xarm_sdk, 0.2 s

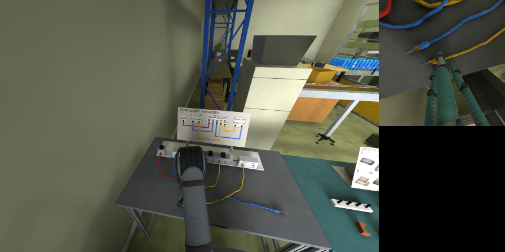R 382 251 15, -1 0 -100, 41 -91 0, 42. Base. Camera 26 183 860, 80 14 -58, 17 -99 0
arm.set_servo_cartesian([382.2, 251.2, 15.3, -179.8, 0.4, 24.2])
arm.set_gripper_position(279)
base.move(0.0, 0.0, 0.0)

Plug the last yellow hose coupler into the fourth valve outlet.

arm.set_servo_cartesian([382.6, 251.5, 16.0, -179.8, 0.2, 24.2])
arm.set_gripper_position(90)
base.move(0.0, 0.1, 0.0)
